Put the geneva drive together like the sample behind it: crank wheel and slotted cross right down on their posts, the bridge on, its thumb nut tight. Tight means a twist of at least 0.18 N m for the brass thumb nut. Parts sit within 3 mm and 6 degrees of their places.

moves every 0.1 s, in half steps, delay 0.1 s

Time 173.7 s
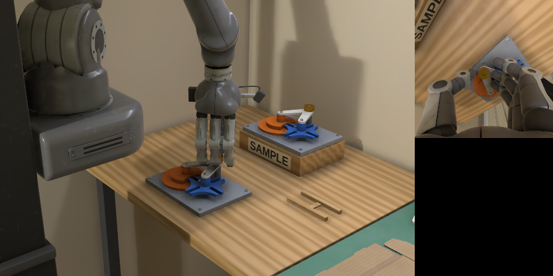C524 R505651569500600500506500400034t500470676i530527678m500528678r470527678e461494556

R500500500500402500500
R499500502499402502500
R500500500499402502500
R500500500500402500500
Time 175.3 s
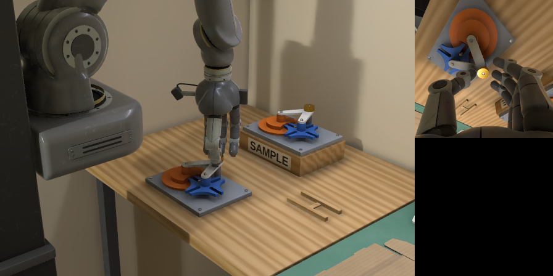C524 R505651570500600500500500600034t500471676i530527678m500528678r470528678e487491535

R499500502500402500500
R499500502500402500500
R504500498500402500500
R502500497500402500500
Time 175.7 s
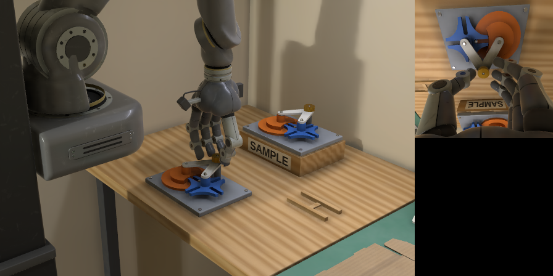C524 R504651570500600500437500578034t500470676i530527678m500528678r470528678e491492532

R500500500500402500500
R500500500500402500500
R500500500500402500500
R500500500500402500500
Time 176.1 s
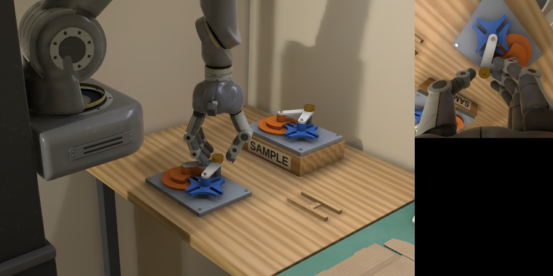C524 R505651569500600500400500502034t500470676i530527678m500528678r470528678e499494525

R499500502500402500500
R499500502500402500500
R500500500500402500500
R500500500500406500500
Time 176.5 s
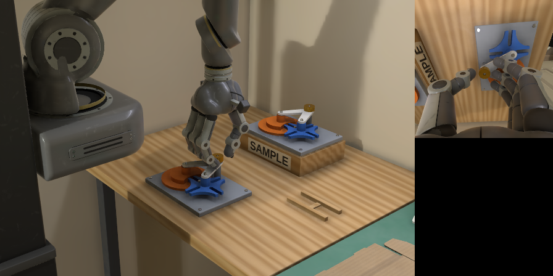C524 R505651569500600500427500432034t500470676i530527678m500528678r470528678e504497520

R501500498500424500500
R501502498500446500500
R498502499502472501500
R500500500500492500500
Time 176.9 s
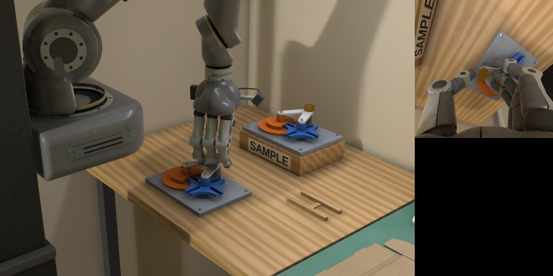C524 R505651569500600500471500404034t500470676i530527678m500528678r470528678e507499517

hold
hold
hold
hold
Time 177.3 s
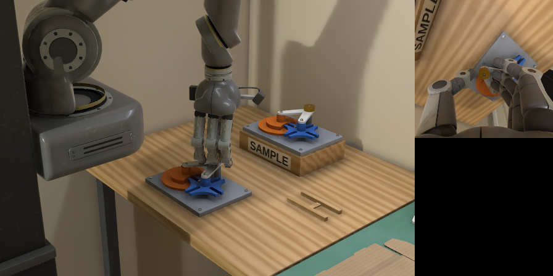C524 R505651569500600500472500404034t500470676i530527678m500527678r470528678e507499517

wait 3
Rt500503500i500496500m500496500r500496500
Rt500505500i500495500m500495500r500495500
R500502500i500495500m500494500r500495500
Rt500505500i500495500m500495500r500495500
Rt500501500i500499500m500499500r500499500
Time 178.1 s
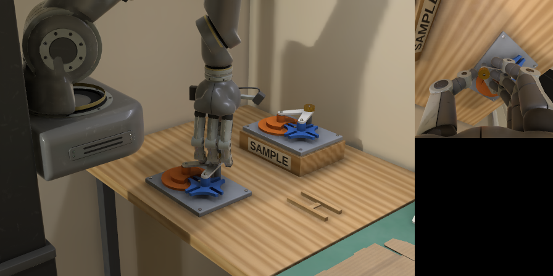C524 R505651569500600500472500404025t500474676i530523678m500523678r470523678e507499517

Rt500504499i500498499m500498499r500498499
Rt500507497i500497498m500496498r500497498
Rt500508497m500495498
Rt500508497i500497499m500493498r500497499
Rt500507498
R498500499i500498500r500498500
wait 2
R500500500500514500500t500507498
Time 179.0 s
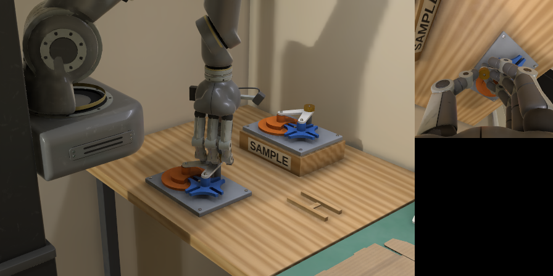C524 R505652569500600500472500404022t500477675i530517676m500523678r470517676e507499517

R500500500500532500500
R498500499500550500500
R498500499502564501500
R500500500500568500500
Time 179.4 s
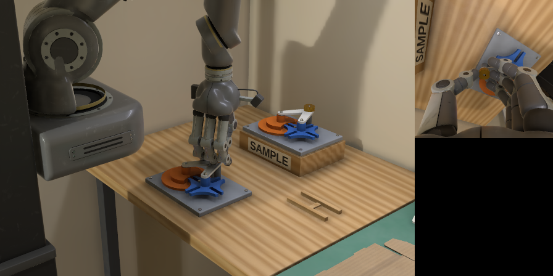C524 R505652569500600500445500417022t500477675i530517676m500523678r470517676e505497519

R499500502500570500500
R499500502500570500500
R497500500500568500500
R499500502500568500500
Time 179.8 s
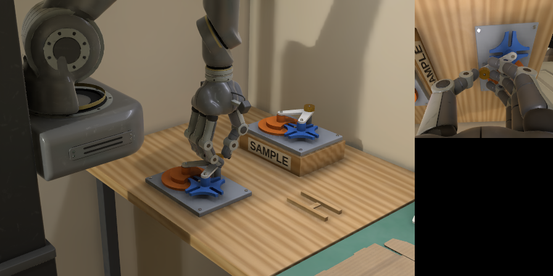C524 R505651569500600500410499457022t500478675i530517676m500523678r470517676e501495522

R499500502500570500500
R498500503501570498500
R498500503501568498500
R499500504500568500500
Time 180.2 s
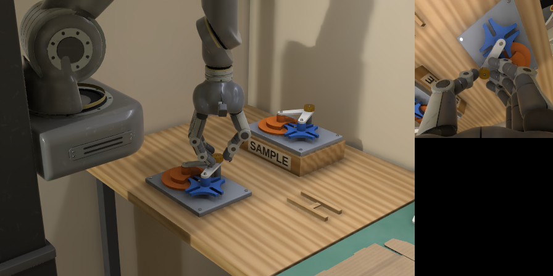C524 R505652569500600500400500504022t500478675i530517676m500523678r470517676e498494525

R500500503500570500500
R500500503500570500500
R500500503500568500500
R502500504500568500500
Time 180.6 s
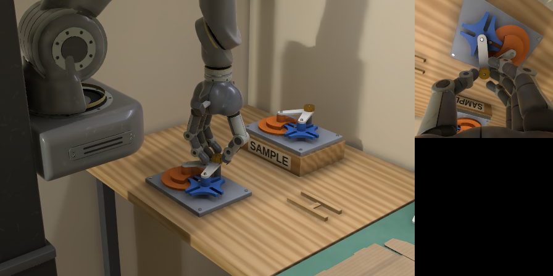C524 R504652569500600500420500560022t500477675i530517676m500523678r470517676e493492530

R502500504501570498500
R502500504501570498500
R503500502500568500500
R503500502500568500500
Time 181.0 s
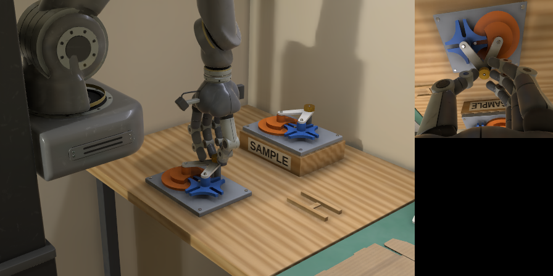C524 R504652569500600500463500593022t500477675i530517676m500523678r470517676e489492534

R503498502500568500500
R496500502500570500500t500509497i500499500r500499500
R492500501500570500500m500493499
R485500503499570502500
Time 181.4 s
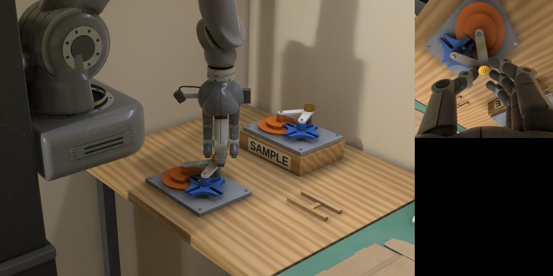C524 R507651569501600500516500599021t500476676i530516676m500520677r470517676e485491537

R479500507500572503500
R473500512500572503500t500501500i500504502m500503501r500504502
R468500515502572504500
R464500523502574504500i500503501
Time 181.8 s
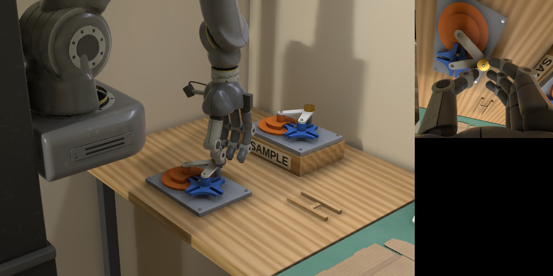C524 R510651566502600499563500578016t500478675i530519678m500518677r470518677e481491540

R467502525503574502500i500501500
R497502508502574501500
R505502497503572503500t500502500i500499500m500497499
R504502495502572501500
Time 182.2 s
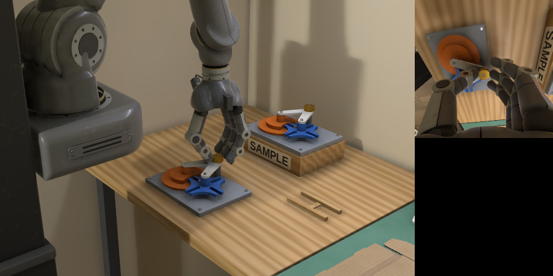C524 R505651570500600499595500533023t500476676i530521678m500522679r470520678e476491544

R501502498500570500500t500503500m500496499
R500502500500570500500t500504500
R502502501500570500500
R502502501500568500500t500504499m500496499
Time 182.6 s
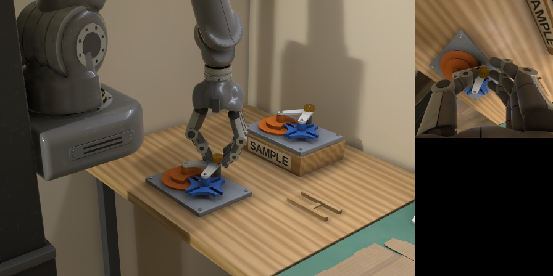C524 R505651569499600500598501478022t500476677i530520678m500522678r470520678e473491547

R502504501500564497500t500505499m500495499
R502504501500538497500
hold
Rt500505499
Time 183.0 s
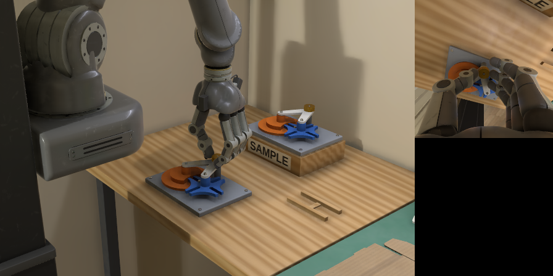C524 R505651569500600500583500444022t500477677i530520678m500522679r470520678e470492550

R500500500500500500500t500505498m500494498
hold
Rm500493498
Rt500505498
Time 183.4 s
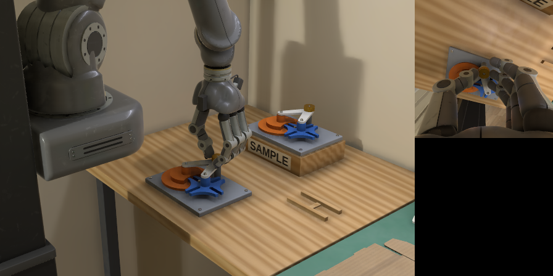C524 R505651569500600500582500443022t500477676i530520678m500522679r470520678e470492550

Rm500492498
Rt500506498
hold
Rm500491498
Rm500491497
Rm500490497
R502500501500504500500t500504499i500499500m500495499r500499500
R502500501500516500500t500506498i500497499r500497499
R500502500500532500500t500509497i500495499m500494498r500496499
